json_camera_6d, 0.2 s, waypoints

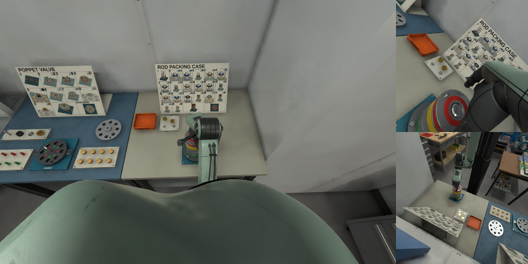R -17 12 802, 3 51 86, -31 -81 49, 83, tips 20 -13 147, 20 125 148, 8 53 90, -13 49 80. Base. Head 34 58. Camera 878, 0 -53 -85
{"arm": {"position": [-0.017, 0.012, 0.802], "rotation": [-0.952, 0.277, -0.134, -0.306, -0.813, 0.495], "gripper": 0.083, "thumb": [0.020, -0.013, 0.147], "index": [0.020, 0.125, 0.148], "middle": [0.008, 0.053, 0.090], "ring": [-0.013, 0.049, 0.080]}, "base": [0.000, 0.000, 0.000], "head": [0.598, 1.010]}

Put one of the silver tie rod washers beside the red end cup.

{"arm": {"position": [-0.055, -0.021, 0.813], "rotation": [-0.916, 0.355, -0.185, -0.399, -0.780, 0.482], "gripper": 0.064, "thumb": [0.020, -0.001, 0.149], "index": [0.019, 0.106, 0.150], "middle": [0.008, 0.052, 0.091], "ring": [-0.013, 0.049, 0.080]}, "base": [0.000, 0.000, 0.001], "head": [0.596, 1.010]}
